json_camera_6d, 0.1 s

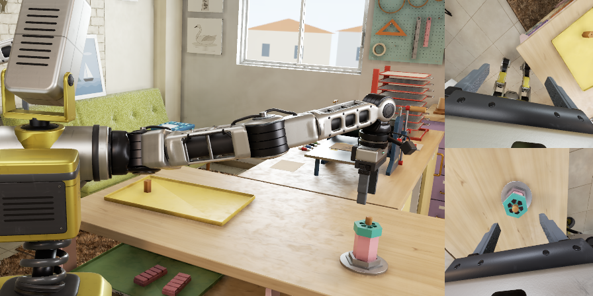R 345 109 1172, -5 97 26, -51 20 -84, 77. L -499 -100 1410, -4 97 25, 98 -1 19, 110. Base. Camera 569, 4 -97 -25
{"right": {"position": [0.345, 0.109, 1.172], "rotation": [0.858, 0.171, -0.484, -0.511, 0.196, -0.837], "gripper": 0.077}, "left": {"position": [-0.499, -0.100, 1.410], "rotation": [-0.187, -0.252, 0.950, 0.982, -0.009, 0.191], "gripper": 0.110}, "base": [0.000, 0.000, 0.000]}

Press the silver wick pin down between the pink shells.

{"right": {"position": [0.322, 0.094, 1.168], "rotation": [0.858, 0.171, -0.484, -0.511, 0.197, -0.837], "gripper": 0.089}, "left": {"position": [-0.499, -0.100, 1.410], "rotation": [-0.187, -0.252, 0.949, 0.982, -0.009, 0.191], "gripper": 0.110}, "base": [0.000, 0.000, 0.000]}
